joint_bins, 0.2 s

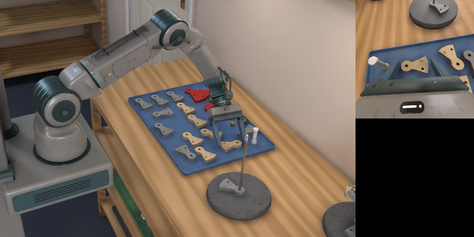R joints -4 63 10 81 -57 68 -36, 627 -51 31, -8 -70 -71, -99 11 0, 85. Torso joints 555. Base. Camera -186 -1152 1024, 40 73 -56, 89 -46 3

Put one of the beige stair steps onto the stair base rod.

128 130 127 127 128 127 129 196 128 128 128 128
